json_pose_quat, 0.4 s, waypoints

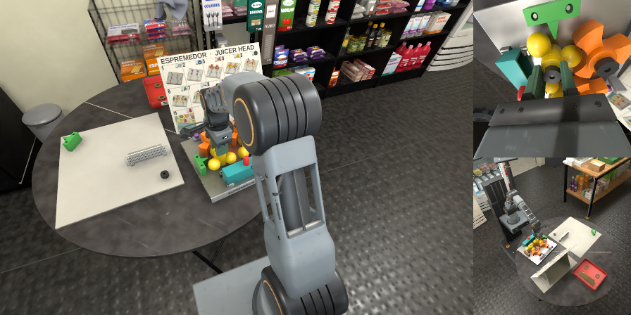R 529 14 114, 0 0 -100, 99 16 0, 28. Base. Head -20 49. Camera 13 140 665, 62 -23 -75, -34 -94 0
{"arm": {"position": [0.529, 0.014, 0.114], "rotation": [0.000, -0.648, -0.761, -0.001], "gripper": 0.028}, "base": [0.000, 0.000, 0.000], "head": [-0.350, 0.850]}

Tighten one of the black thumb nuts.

{"arm": {"position": [0.530, 0.012, 0.112], "rotation": [0.000, -0.901, -0.433, -0.001], "gripper": 0.000}}
